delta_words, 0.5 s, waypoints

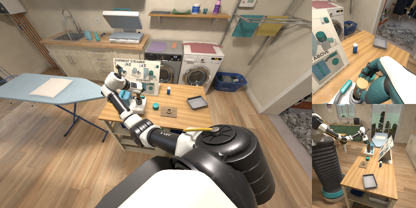R -132 503 559, -8 91 42, 99 0 17, 20, tips 14 29 124, 24 65 126, 6 63 124, -10 41 58, -21 40 53. Base. Head -38 49. Camera 696, 0 76 65, 100 0 0

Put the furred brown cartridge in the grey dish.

R right 117 up 13 away 7 cw 5 close 15t504524492i498484495m499492496r499502498l500502498 B500500500
